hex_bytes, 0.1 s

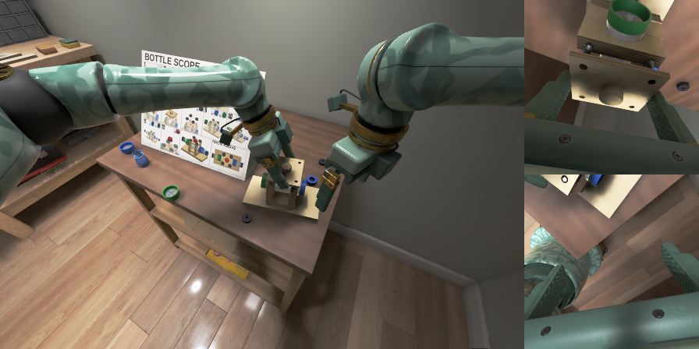R 154 295 231, -1 100 1, 81 0 58, 108. L 58 337 324, 45 88 -12, 25 1 97, 85. Base. Head 3 48. Camera 1220, 0 74 67, 100 0 0

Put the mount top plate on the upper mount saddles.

8008008008008008000478027FF80A800800800516800800800800800
